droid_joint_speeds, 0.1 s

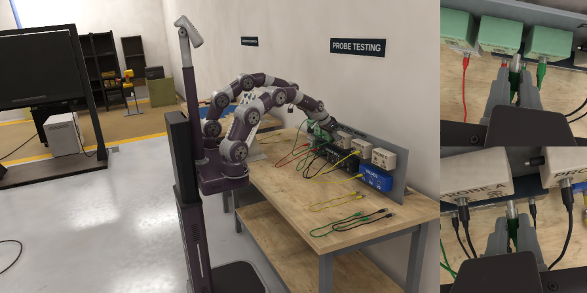R joints -13 31 27 61 -14 30 23, 659 -77 245, 54 0 -84, 1 -100 0, 13. L joints -3 25 26 61 -2 35 5, 660 161 304, 55 -1 -84, -1 -100 0, 13. Torso joints 741. Base. Camera -331 -1453 867, 24 90 -35, 95 -29 -10

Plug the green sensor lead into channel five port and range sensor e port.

[-0.05, 0.24, 0.22, -0.06, -0.30, -0.38, 0.36, 1.00, 0.09, -0.06, 0.17, 0.16, 0.09, -0.27, -0.15, 1.00, 0.000, 0.000, 0.000, 0.00]
